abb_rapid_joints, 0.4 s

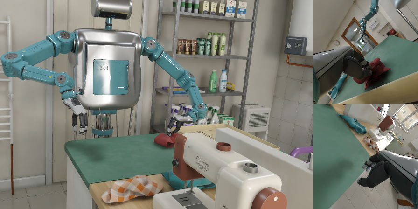R joints 51 61 -69 113 41 -53 43, 465 -251 982, 0 0 -100, 96 29 0, 36, tips 15 22 124, 21 72 126, 4 72 126. L joints 23 53 -47 76 141 -57 -109, 396 237 908, 13 -54 -83, -20 81 -55, 0, tips 14 -34 124, 21 -48 125, 8 -51 126. Torso joints 429. Base. Camera 1821 -576 1417, -87 44 -21, 44 90 7
T_ROB_R: MoveAbsJ [50.9,60.6,-68.5,113.1,41.4,-53.5,42.8], vmax, fine, tool0;
T_ROB_R: g_MoveTo 35.5;
T_ROB_R: Set_thumb [14.9,21.5,124.4];
T_ROB_R: Set_index [21.4,71.7,125.5];
T_ROB_R: Set_middle [3.9,72.3,125.5];
T_ROB_L: MoveAbsJ [22.9,52.9,-46.8,75.7,141.5,-56.9,-108.9], vmax, fine, tool0;
T_ROB_L: g_MoveTo 0.3;
T_ROB_L: Set_thumb [14.2,-34.4,124.4];
T_ROB_L: Set_index [21.5,-48.4,124.9];
T_ROB_L: Set_middle [8.1,-51.2,125.7];
Set_torso [428.7];
Set_base [0.0,0.0,0.0];

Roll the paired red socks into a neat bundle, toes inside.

T_ROB_R: g_MoveTo 35.4;
T_ROB_R: Set_thumb [14.9,21.1,124.6];
T_ROB_R: Set_index [21.3,72.3,125.5];
T_ROB_R: Set_middle [3.8,72.2,125.0];
T_ROB_L: g_MoveTo 32.8;
T_ROB_L: Set_thumb [15.0,-22.6,124.7];
T_ROB_L: Set_index [21.3,-71.8,124.5];
T_ROB_L: Set_middle [3.5,-70.5,124.9];
Set_base [-0.1,0.2,0.0];
